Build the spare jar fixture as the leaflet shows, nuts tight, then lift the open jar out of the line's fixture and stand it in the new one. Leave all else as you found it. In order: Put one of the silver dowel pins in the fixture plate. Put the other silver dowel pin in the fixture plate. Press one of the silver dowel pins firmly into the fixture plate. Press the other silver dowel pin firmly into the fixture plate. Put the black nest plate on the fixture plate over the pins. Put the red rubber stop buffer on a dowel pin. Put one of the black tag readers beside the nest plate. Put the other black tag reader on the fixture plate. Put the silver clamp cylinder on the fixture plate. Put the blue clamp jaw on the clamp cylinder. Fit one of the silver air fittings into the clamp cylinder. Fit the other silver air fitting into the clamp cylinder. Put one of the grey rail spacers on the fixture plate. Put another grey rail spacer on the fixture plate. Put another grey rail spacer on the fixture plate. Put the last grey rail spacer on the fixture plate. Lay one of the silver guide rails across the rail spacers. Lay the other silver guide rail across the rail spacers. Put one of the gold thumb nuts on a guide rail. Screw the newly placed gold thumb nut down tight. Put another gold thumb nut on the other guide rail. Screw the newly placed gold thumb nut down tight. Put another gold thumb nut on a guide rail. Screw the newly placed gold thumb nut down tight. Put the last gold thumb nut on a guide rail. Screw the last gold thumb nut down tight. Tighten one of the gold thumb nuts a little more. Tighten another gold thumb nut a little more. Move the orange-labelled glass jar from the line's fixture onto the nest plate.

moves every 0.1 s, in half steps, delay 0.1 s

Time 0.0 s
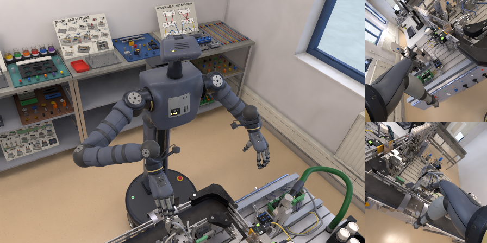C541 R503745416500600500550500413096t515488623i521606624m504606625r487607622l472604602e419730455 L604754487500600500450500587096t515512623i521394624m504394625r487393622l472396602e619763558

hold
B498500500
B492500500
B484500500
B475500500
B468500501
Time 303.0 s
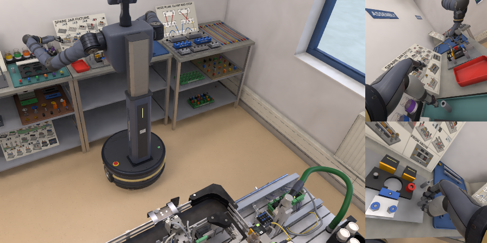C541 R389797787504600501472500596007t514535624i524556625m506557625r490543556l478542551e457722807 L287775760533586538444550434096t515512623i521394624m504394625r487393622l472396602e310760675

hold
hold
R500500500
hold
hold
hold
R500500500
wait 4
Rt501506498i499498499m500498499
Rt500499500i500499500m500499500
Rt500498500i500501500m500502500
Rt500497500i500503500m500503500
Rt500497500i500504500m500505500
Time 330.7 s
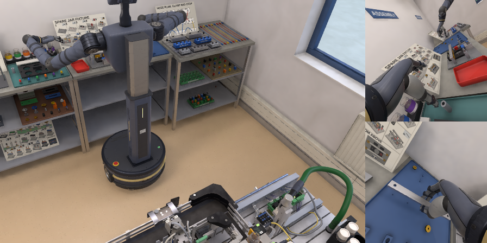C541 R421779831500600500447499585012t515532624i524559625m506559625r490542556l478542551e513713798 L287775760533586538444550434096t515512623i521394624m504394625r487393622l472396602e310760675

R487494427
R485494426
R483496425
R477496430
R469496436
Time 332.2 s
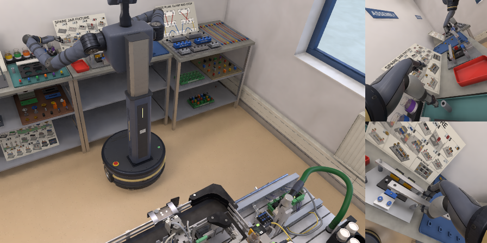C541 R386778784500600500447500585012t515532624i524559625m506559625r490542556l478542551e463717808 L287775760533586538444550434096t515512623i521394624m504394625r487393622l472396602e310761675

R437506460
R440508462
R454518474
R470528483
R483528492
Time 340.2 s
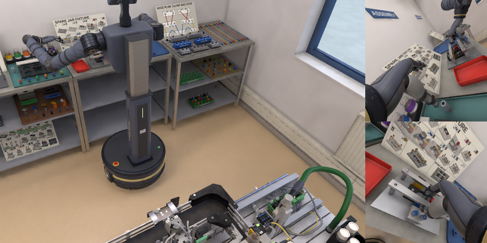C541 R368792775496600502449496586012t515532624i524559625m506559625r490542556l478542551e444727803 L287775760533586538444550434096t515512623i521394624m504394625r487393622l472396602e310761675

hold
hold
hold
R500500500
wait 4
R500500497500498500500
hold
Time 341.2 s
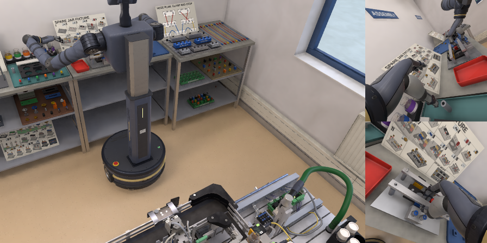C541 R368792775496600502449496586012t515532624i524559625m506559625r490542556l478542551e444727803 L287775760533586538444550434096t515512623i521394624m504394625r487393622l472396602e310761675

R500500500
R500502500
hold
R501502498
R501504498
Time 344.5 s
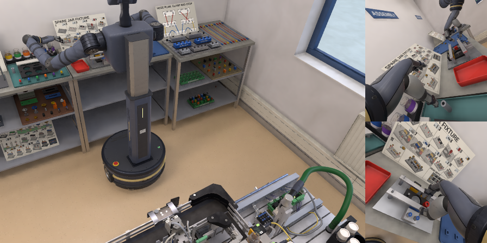C541 R368780774496600502448496585026t515526624i523567626m507568625r490540566l479539560e444719804 L287775760533586538444550434096t515512623i521394624m504394625r487393622l472396602e310761675

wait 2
Rt500499500i500502500m500499500
Rt500491502i499511502m499493496
R500500500t500478502i497525502m498479477
Rt501469500i495531499m499477461
Rt501470497i495527496m499486457
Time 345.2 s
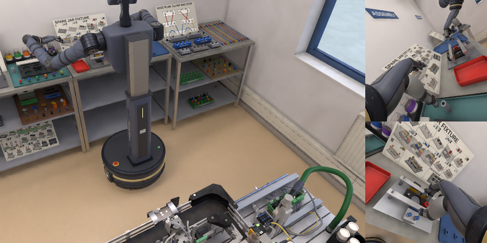C541 R368780774496600502448496585041t515513626i522585628m507552612r490540566l479539560e444719804 L287775760533586538444550434096t515512623i521394624m504394625r487393622l472396602e310761675

Rm500496473
Ri496507498m501500488
Rt500497499m501499496
hold
R508500506t500513501i499493501
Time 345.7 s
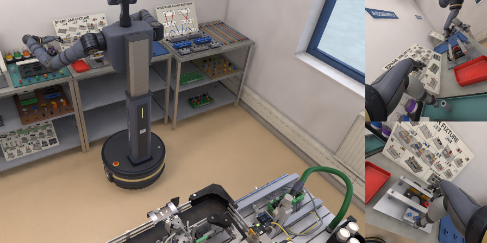C541 R368780774496600502448496585071t516488623i516605624m506543576r490540566l479539560e444719804 L287775760533586538444550434096t515512623i521394624m504394625r487393622l472396602e310761675

R520498516t499517501i499488501m500500499
R539496529498500499500t499516501i499488501
R558496539t500514500i500493499
R568498547500502497500t500514500i500492499
R568498550t500513500i500490499
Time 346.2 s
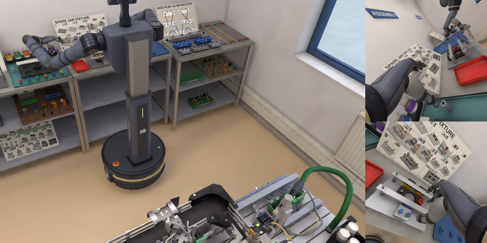C541 R378779781497600501448497586044t515508624i515590626m506543574r490540566l479539560e459717808 L287775760533586538444550434096t515512623i521394624m504394625r487393622l472396602e310761675

R567498551498502499500t500505500i500488500
R567500551497502497500t500503500i500489500
R568500550i500495500
R569500548500500497500i500496500
R568502550t501500500
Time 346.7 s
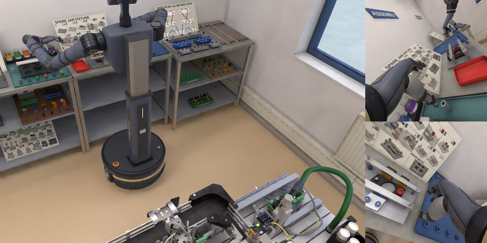C541 R397779795499600500450499586027t515518624i515576625m506543574r490540566l479539560e485715808 L287775760533586538444550434096t515512623i521394624m504394625r487393622l472396602e310761675

R565508550498502499500t501508499i501490499m500500498r500500498l500501498
R561512552t500502500i500497500m500501500r500500499l500500499
R557514554t500510499i501491499m500500498r500501498l500501498
R557512554t499497501i499505501m500500501r500500501l500500501
R560512556m500500501
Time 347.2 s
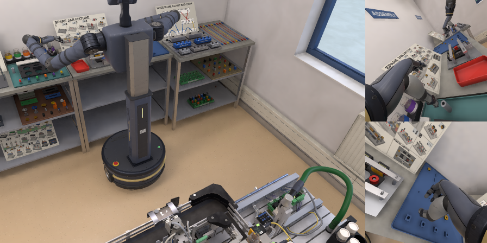C541 R414782809500600499450501587017t515524624i516569625m506543573r490540565l479539558e507715801 L287775760533586538444550434096t515512623i521394624m504394625r487393622l472396602e310761675

R562512557
R563510556t500498500i500502500
R561510555
R561510555
R561510555
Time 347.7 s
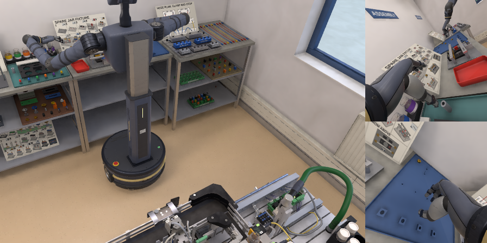C541 R432785825500600499450501587024t515520624i515574626m506544574r490540566l479539560e523716791 L287775760533586538444550434096t515512623i521394624m504394625r487393622l472396602e310761675

R561510552
R558516546
R551528541
R540540530
R528548520e500502500
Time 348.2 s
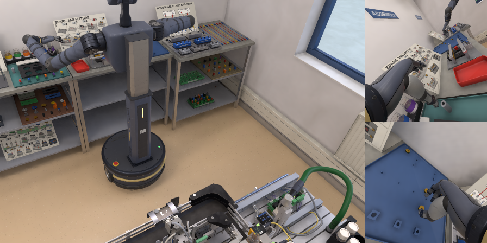C541 R447791838500600499450501587024t515520624i515574626m506544574r490540566l479539560e530717786 L287775760533586538444550434096t515512623i521394624m504394625r487393622l472396602e310761675

R520546514
R512534507
R506522502
hold
hold
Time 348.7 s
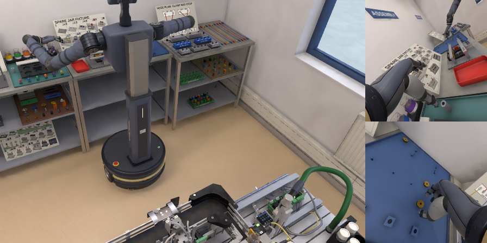C541 R451800841500600499450501587024t515520624i515574626m506544574r490540566l479539560e529717786 L287775760533586538444550434096t515512623i521394624m504394625r487393622l472396602e310760675

R501500498
hold
R500502500
R500506500
R500508500
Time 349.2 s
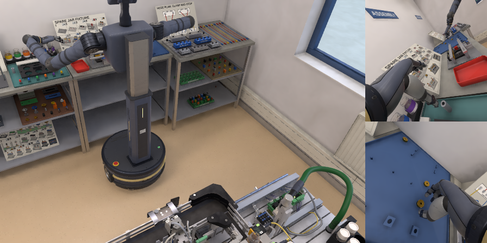C541 R451800840500600499450500587024t515520624i515574626m506544574r490540566l479539560e529718786 L287775760533586538444550434096t515512623i521394624m504394625r487393622l472396602e310760675

R502510501
R502510501
R500510503
R500510503
R500510500
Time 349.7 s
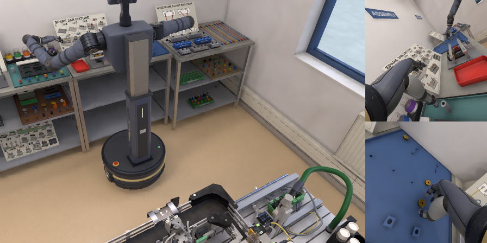C541 R451803841500600499450501587024t515520624i515574626m506544574r490540566l479539560e528718787 L287775760533586538444550434096t515512623i521394624m504394625r487393622l472396602e310760675

R498508499
R498508499
R500506500
R500504500
hold
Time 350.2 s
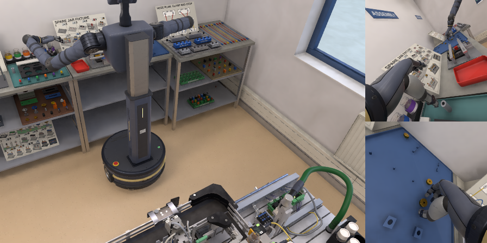C541 R451805841500600499450500587024t515520624i515574626m506544574r490540566l479539560e527719788 L287775760533586538444550434096t515512623i521394624m504394625r487393622l472396602e310760675

hold
hold
Rt500506500i500494500
hold
Ri500494500
Rt500505500i500494500
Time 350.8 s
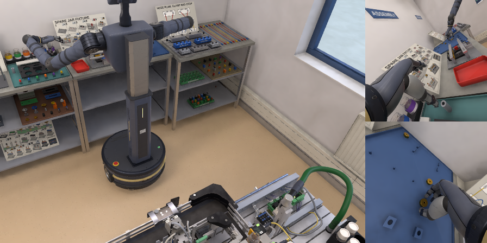C541 R451806841500600499450500587016t515525624i515569626m506544574r490540566l479539560e527719788 L287775760533586538444550434096t515512623i521394624m504394625r487393622l472396602e310760675

Rt500504500i500494500
Rt500504500i500494500
Rt500499500
Rt500504499i500494498r500500499
Rt501509498i501491497m500500497r500500497l500500497
Rt501510497l501500497
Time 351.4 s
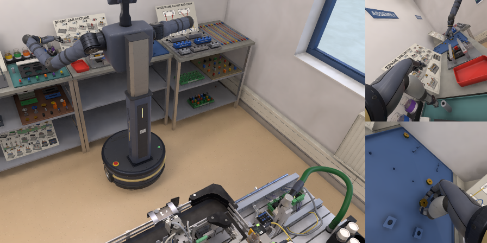C541 R451806841500600499450500587012t515527625i515563626m506544574r490540566l479539560e527719788 L287775760533586538444550434096t515512623i521394624m504394625r487393622l472396602e310760675

Rt501511497i501492498m500500497r500500497
Rm500500497r500500497l501501498
Rm500500497l500500498
Ri502491497m500500497r500500497l500500498
Rt500509498m500500497r500500497l500500498
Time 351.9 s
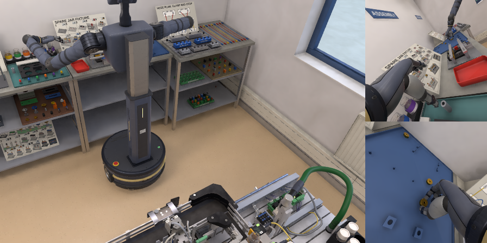C541 R451806841500600499450500587010t515528624i515564626m506544569r491540561l479540555e527719788 L287775760533586538444550434096t515512623i521394624m504394625r487393622l472396602e310760675

R500490500
R500474500m500500497r500501497l500501498
R500454500
R498434499t501509498m500500497l500501498
R491428495
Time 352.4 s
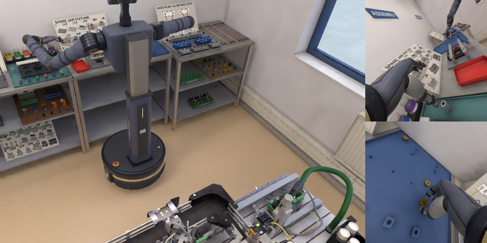C541 R451798841500600499450500587011t514528624i516564625m506544565r491541557l479541552e530717785 L287775760533586538444550434096t515512623i521394624m504394625r487393622l472396602e310760675

R474436487t502509498m500501498r499501499l500501499
R456454478
R440470467e474490526 Le500502500
R430480462r500502499
R426484461
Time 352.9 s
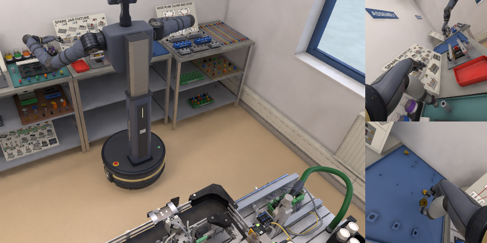C541 R440785835500600500450500587011t515528624i516563625m506545563r490541556l478542551e525714789 L287775760533586538444550434096t515512623i521394624m504394625r487393622l472396602e310761675

R426486461500498500500
R427486459
R427484457
R426484455e433492538
R426484455
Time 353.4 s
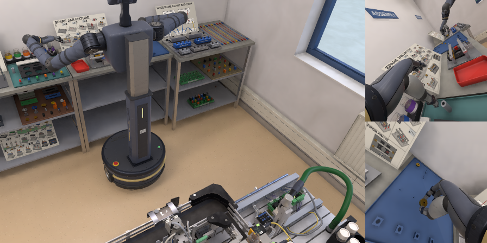C541 R420781824500600500450500586011t515528624i516563625m506545563r490543556l478542551e510714800 L287775760533586538444550434096t515512623i521394624m504394625r487393622l472396602e310760675

R430488456
R431494458
R430496459
R429496458e417496523
R428498455
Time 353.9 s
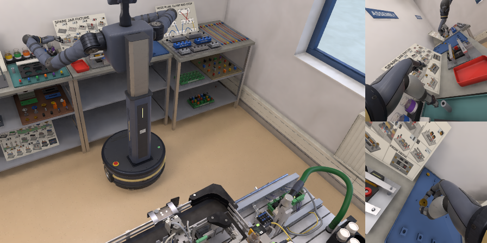C541 R400778812500600500450500586011t515528624i516563625m506545563r490543556l478542551e488713807 L287775760533586538444550434096t515512623i521394624m504394625r487393622l472396602e310760675

R428500455
R427502457
R428504455
R430504454
R427500454
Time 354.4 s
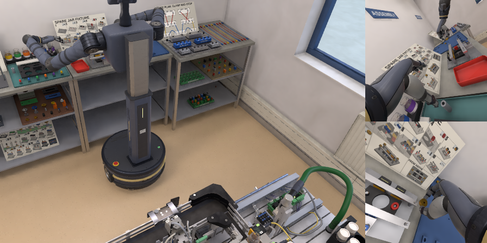C541 R380779800500600499450500586011t515528624i516563625m506545563r490543556l478542551e464715808 L287775760533586538444550434096t515512623i521394624m504394625r487393622l472396602e310760675

R428498455
R429498458
R429498458
R427500457502500501500
R427502457
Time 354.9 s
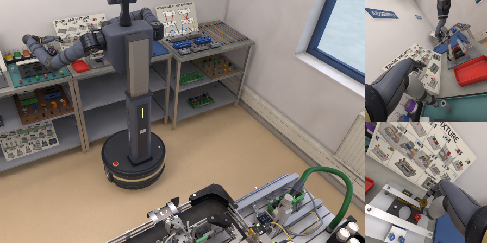C541 R359779787500600500450500586011t515528624i516563625m506545563r490543556l478542551e441717802 L287775760533586538444550434096t515512623i521394624m504394625r487393622l472396602e310760675

R427500457
R430500456
R442506464
R459516475
R477522487
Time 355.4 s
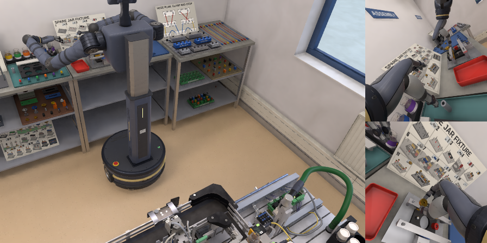C541 R341780776500600500450500586011t515528624i516563625m506545563r490543556l478542551e424719793 L287775760533586538444550434096t515512623i521394624m504394625r487393622l472396602e310760675

R491524495
R497518500
hold
hold
hold
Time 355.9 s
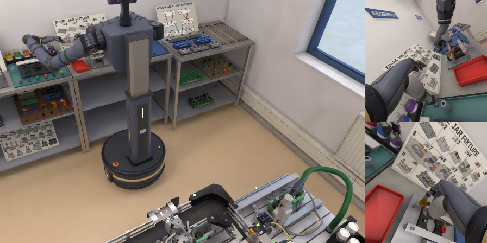C541 R338785775500600500450500586011t515528624i516563625m506545563r490543556l478542551e422721791 L287775760533586538444550434096t515512623i521394624m504394625r487393622l472396602e310760675

R502500501
R502500504
R503500505
R502500507
hold
R500500503
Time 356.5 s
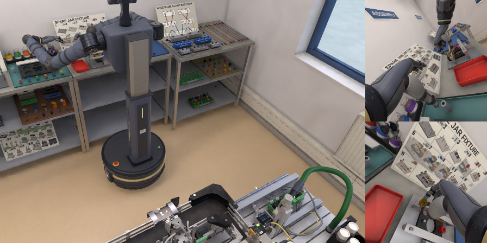C541 R339785777500600500450500586011t515528624i516563625m506545563r490543556l478542551e423721792 L287775760533586538444550434096t515512623i521394624m504394625r487393622l472396602e310760675

R502500501t501510498i500492498
R503502500
hold
R500502500
R500502500
